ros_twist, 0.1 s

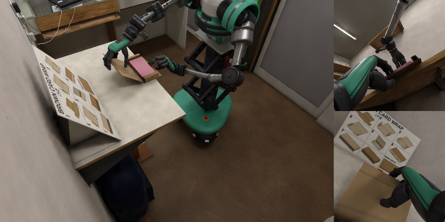R 706 83 1033, 27 15 -95, 96 2 27, 71, tips 15 4 125, 24 90 126, 7 90 125, -10 40 66, -22 39 60. L 521 77 951, 100 1 -1, -1 -1 -100, 17, tips 15 -30 125, 23 -63 126, 7 -63 125, -10 -40 65, -22 -40 59. Base. Camera 934 932 1694, -33 -55 -77, -86 52 -1

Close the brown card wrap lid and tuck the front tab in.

right_twist: {linear: {x: 0.000, y: 0.000, z: 0.000}, angular: {x: 0.00, y: 0.00, z: 0.00}}
right_gripper: {position: 0.071}
right_thumb: {thumb_x: 0.000, thumb_y: 0.000, thumb_z: 0.000}
right_index: {index_x: 0.000, index_y: 0.000, index_z: 0.000}
right_middle: {middle_x: 0.000, middle_y: 0.000, middle_z: 0.000}
right_ring: {ring_x: 0.000, ring_y: 0.000, ring_z: 0.000}
right_little: {little_x: 0.000, little_y: 0.000, little_z: 0.000}
left_twist: {linear: {x: 0.000, y: 0.000, z: 0.000}, angular: {x: 0.00, y: 0.00, z: 0.00}}
left_gripper: {position: 0.017}
left_thumb: {thumb_x: 0.000, thumb_y: 0.000, thumb_z: 0.000}
left_index: {index_x: 0.000, index_y: 0.000, index_z: 0.000}
left_middle: {middle_x: 0.000, middle_y: 0.000, middle_z: 0.000}
left_ring: {ring_x: 0.000, ring_y: 0.000, ring_z: 0.000}
left_little: {little_x: 0.009, little_y: 0.011, little_z: 0.006}
cmd_vel: {linear: {x: 0.000, y: 0.000}, angular: {z: 0.00}}
